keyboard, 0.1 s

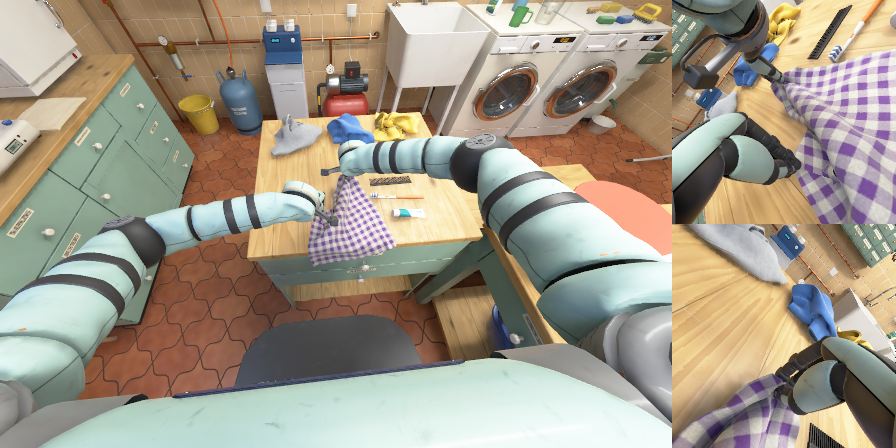R 39 567 541, 0 100 3, 3 -3 100, 0, tips 9 41 101, 18 45 104, 2 47 106. L -47 549 377, 0 100 -1, -17 -1 -98, 0, tips 11 -42 103, 18 -40 105, 3 -42 105. Base. Head -6 54. Camera 1423, 1 85 53, 100 -1 0

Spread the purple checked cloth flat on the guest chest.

L> d1 f1 w1 thumb 0 4 1 index 0 -2 1 middle 0 -2 0
